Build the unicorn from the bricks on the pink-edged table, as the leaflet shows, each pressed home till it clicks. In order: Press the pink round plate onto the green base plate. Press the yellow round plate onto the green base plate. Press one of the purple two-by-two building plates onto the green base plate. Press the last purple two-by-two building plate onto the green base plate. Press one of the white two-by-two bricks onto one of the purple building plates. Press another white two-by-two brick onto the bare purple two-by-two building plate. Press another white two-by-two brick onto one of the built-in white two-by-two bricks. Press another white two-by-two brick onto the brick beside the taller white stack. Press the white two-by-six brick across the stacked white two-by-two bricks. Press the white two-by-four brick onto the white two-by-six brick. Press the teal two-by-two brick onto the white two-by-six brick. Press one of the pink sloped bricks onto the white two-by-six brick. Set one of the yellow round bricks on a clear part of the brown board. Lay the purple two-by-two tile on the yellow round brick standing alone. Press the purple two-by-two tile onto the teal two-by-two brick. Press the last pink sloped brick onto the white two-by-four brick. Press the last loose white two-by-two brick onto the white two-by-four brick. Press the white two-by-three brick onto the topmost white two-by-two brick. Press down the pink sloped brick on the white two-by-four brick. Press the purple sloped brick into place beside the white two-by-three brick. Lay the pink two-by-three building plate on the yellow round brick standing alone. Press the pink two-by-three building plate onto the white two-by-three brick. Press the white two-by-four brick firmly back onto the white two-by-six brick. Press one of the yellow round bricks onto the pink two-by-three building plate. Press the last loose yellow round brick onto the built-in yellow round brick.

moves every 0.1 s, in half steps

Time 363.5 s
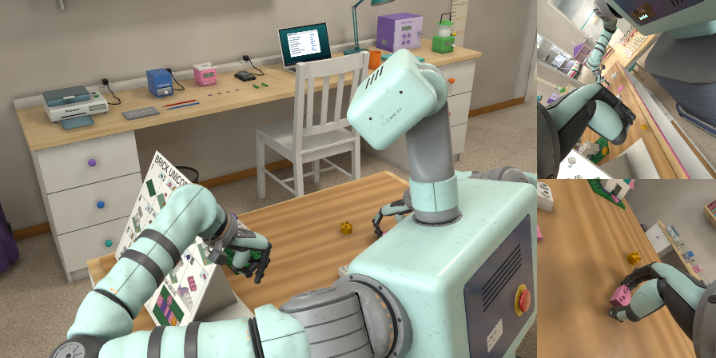C526 R572692549498600501416498554040t513513605i520566606m505566605e657640501 L488645445502600501416503446000t518463567i515460605m505463563e436623372

Rt500508500i500494500m500492500
Rt500505500m500495500
Rt500504500i500494500m500495500
Rt500500499i500499500m500499500
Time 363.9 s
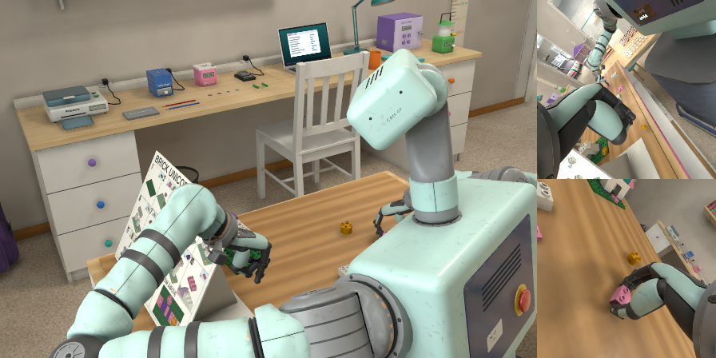C526 R572692549498600501416498554030t513518605i520560606m505560605e657640501 L488645446503600501416503446000t518463567i515460605m505463563e436623372

Rt500504499i500498499m500498499
Rt500507499i500498499m500498499
hold
Ri500497499m500497499
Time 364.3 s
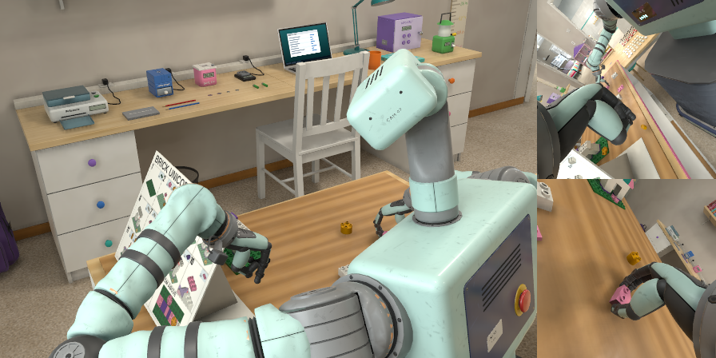C526 R572692549498600501416498554028t513519604i520560605m505560605e657640501 L488645446503600501416503446000t518463567i515460605m505463563e436623372

R500492497t501506499
R502486499
R502476499i499497500e500496503
R500466497e501490504
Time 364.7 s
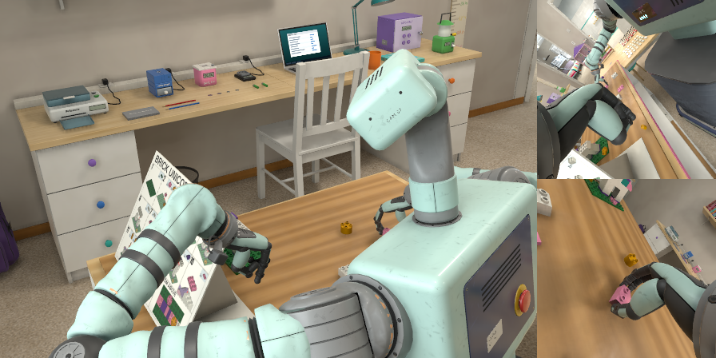C526 R572688549498600501416498554028t513519604i520560605m505559605e657639501 L488645446503600501416503446000t518463567i515460605m505463563e436623372

R500456497
R500452497
R500466497
R500482500
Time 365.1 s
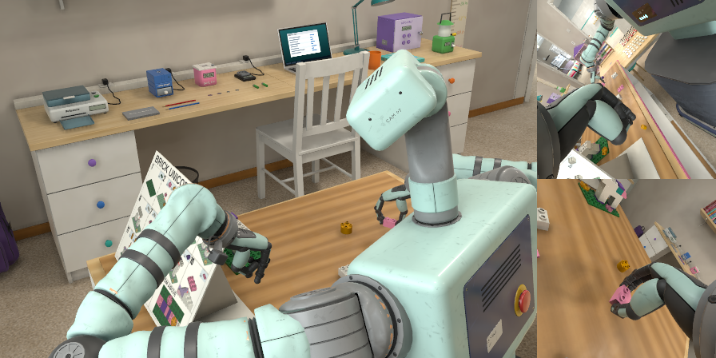C526 R572681549498600501416498554028t513519604i520560605m505559605e658634502 L488645445503600501416503446000t518463567i515460605m505463563e436623372

R500490500
hold
hold
R488492495500498500500
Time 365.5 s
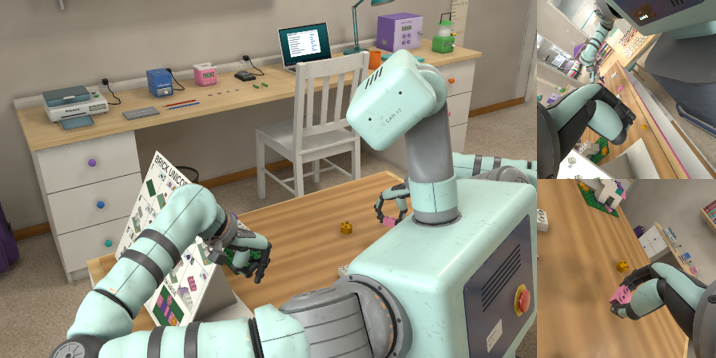C526 R572680549498600501416498554028t513519604i520560605m505559605e658633502 L488645446503600501416503446000t518463567i515460605m505463563e436623372

R468486493500492500500
R441478492500486500500
R421472490498478501500
R409468488498472501500
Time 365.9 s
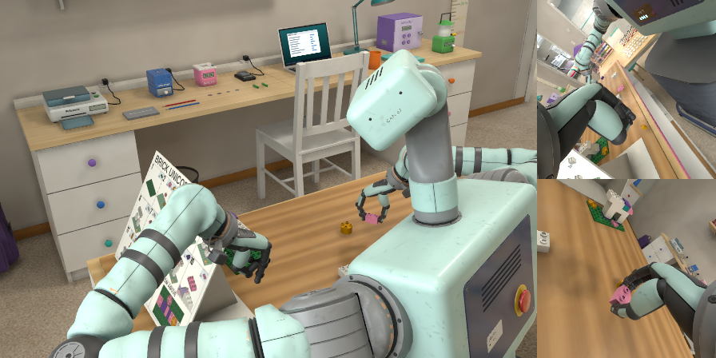C526 R560677548498600500411498545028t513519604i520560605m505559605e651629512 L488645446502600501416503446000t518463567i515460605m505463563e436623372

R406464488498470501500e432476568
R406462488498466501500e424498562
R405464486498464501500e417520557
R405468486498464501500e409536550
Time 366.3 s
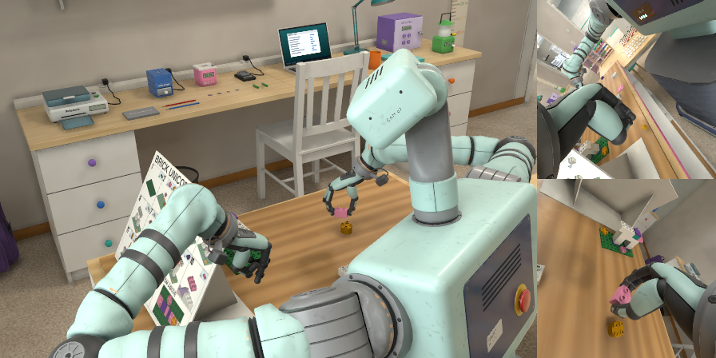C526 R537669545499600499402500519028t513519604i520560605m505559605e634627526 L488645445502600501416502446000t518463567i515460605m505463563e436623372

R403470487498462501500
R400472487500460503500
R401476484500460503500
R399478483500460500500
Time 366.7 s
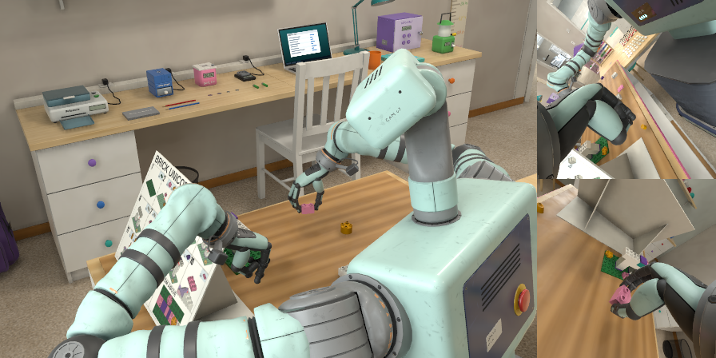C526 R515664543500600498401500489028t513519604i520560605m505559605e612635535 L488645446502600501416502446000t518463567i515460605m505463563e436623372

R399480483500462500500
R401484484500464500500t499506499
R402488486501466502500
R400490487501470502500
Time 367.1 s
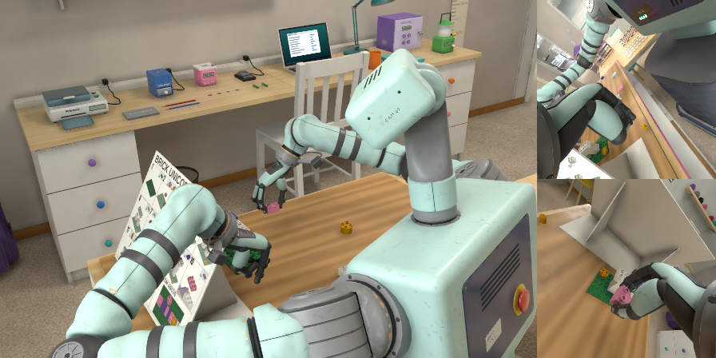C526 R496662541501600497406500465028t512519604i520560605m505559605e585636536 L488645445502600501416503446000t518463567i515460605m505463563e436623372

R402492486500472500500
R413498487501478502500
R430502488501484502500
R457508492501490502500
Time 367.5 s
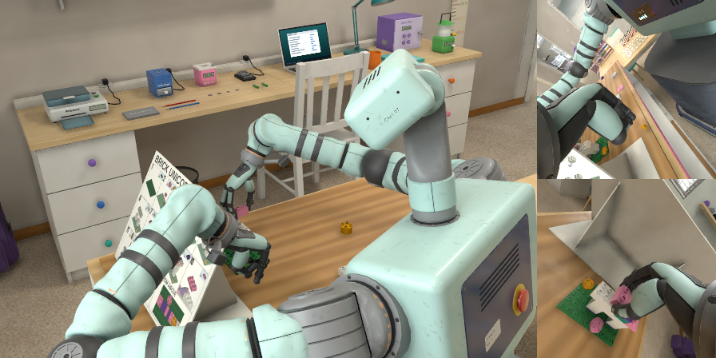C526 R475662538502600497415500448028t512519604i520559605m505559605e562633531 L487645445502600501416503446000t518463567i515460605m505463563e436623372

R481512495
R496508498
hold
R502498499t501506499m500497500
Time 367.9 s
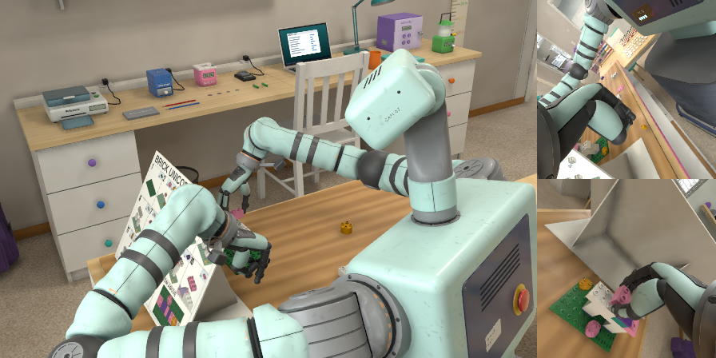C526 R473664538502600497415500448028t512519604i520559605m505559605e559634530 L488645445503600501416503446000t518463567i515460605m505463563e436623372

hold
hold
hold
hold
hold
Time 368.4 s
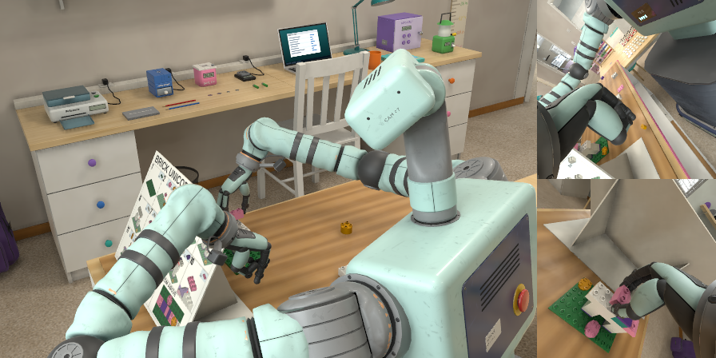C526 R473664538502600497415500448028t512519604i520559605m505559605e558634530 L488645445503600501416503446000t518463567i515460605m505463563e436623372

R506496500
hold
hold
hold
R503500497504500502500
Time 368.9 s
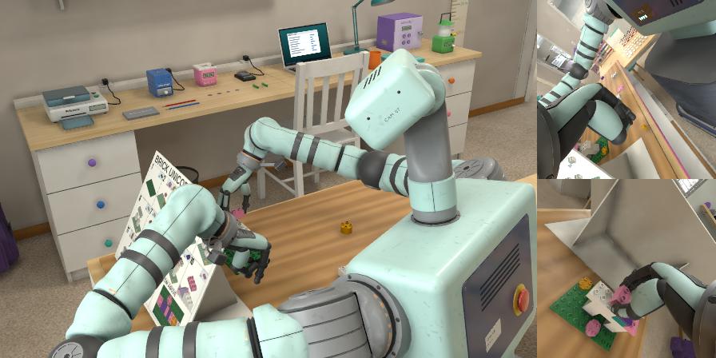C526 R474664538502600497415500448028t512519604i520559605m505559605e559634530 L488645445503600501416503446000t518463567i515460605m505463563e436623372

R503502495505502503500
R503506497
R502510499
R502512499
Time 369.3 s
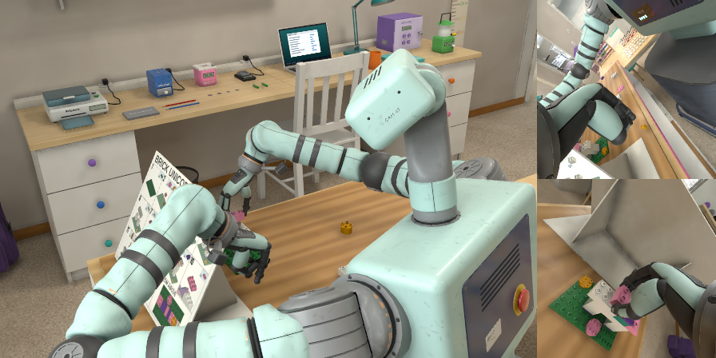C526 R474666538500600500414500448028t512519604i520559605m505559605e560636530 L488645445503600501416503446000t518463567i515460605m505463563e436623372

R501512502
R501510502
R502504499
R503500497
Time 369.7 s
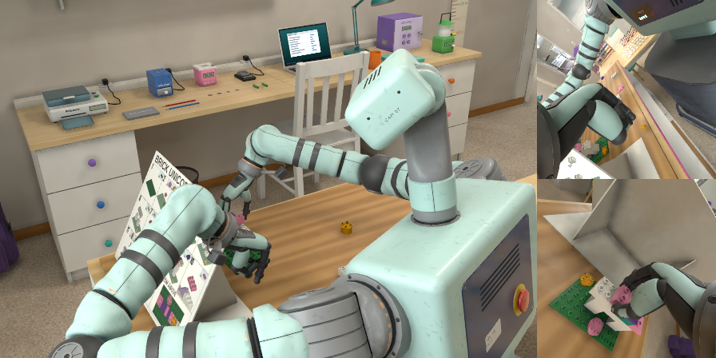C526 R474668538500600500414500449028t512519604i520559605m505559605e560637529 L488645445503600501416503446000t518463567i515460605m505463563e436623372

R502500499
R502500499
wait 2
R502494499
R502488499
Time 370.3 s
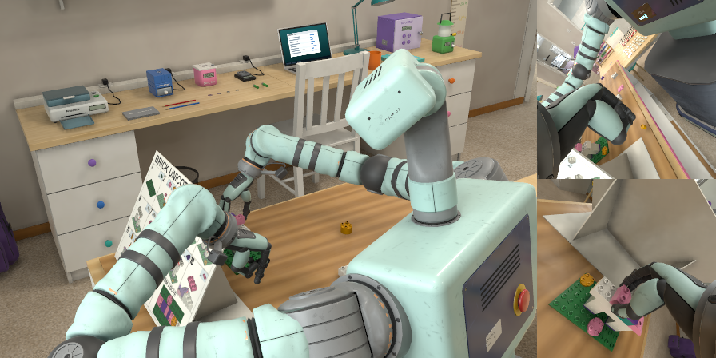C526 R474668538500600500414500449028t513519604i519559605m505559605e560637529 L488645445503600501416503446000t518463567i515460605m505463563e436623372

R500488497
R500494497
R500502497
R502508499t502507499i500497500m499496499
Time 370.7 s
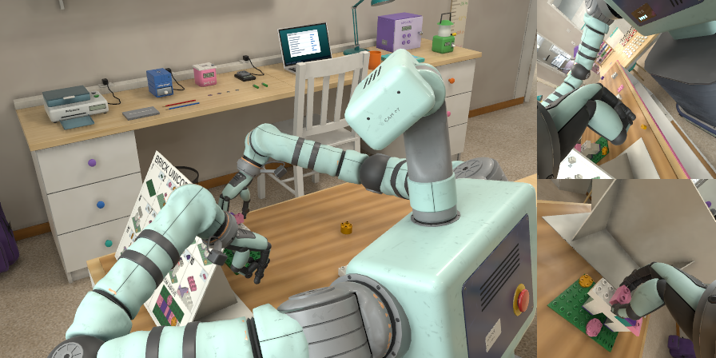C526 R473668538500600500414500449028t513519604i520559605m505559605e560636529 L488645445503600501416503446000t518463567i515460605m505463563e436623372

R503506497
hold
hold
R502494499
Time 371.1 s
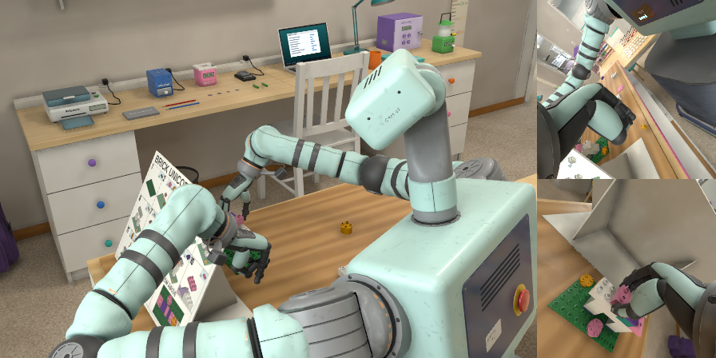C526 R473669538500600500414500448028t513519604i520559606m505559605e560637529 L488645445503600501416503446000t518463567i515460605m505463563e436623372

R502488499
R504488499499500498500
R506492498
R506502498
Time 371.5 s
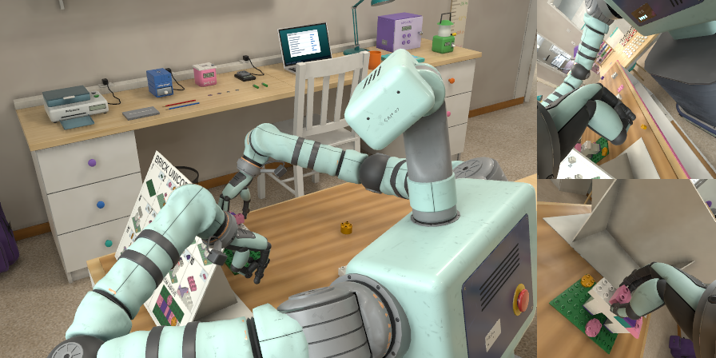C526 R473667538501600499414500448028t514519605i520560606m505559605e560636529 L488645445503600501416503446000t518463567i515460605m505463563e436623372

R504508499t499507499i500497499m500497499
R502506499
hold
R502502499
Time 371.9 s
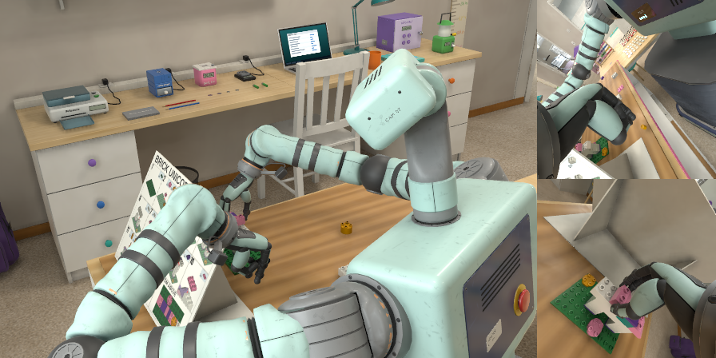C526 R474669538501600499414500448028t513518605i520559605m505558605e560637529 L488645445503600501416503446000t518463567i515460605m505463563e436623372

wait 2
R502502499t500514497i500494499m500495498
R502504499t501523493i499490497m500490496
R502508499t502527491i499488497m500488496
R502510499t502527491i499487497m500488496
R502514499
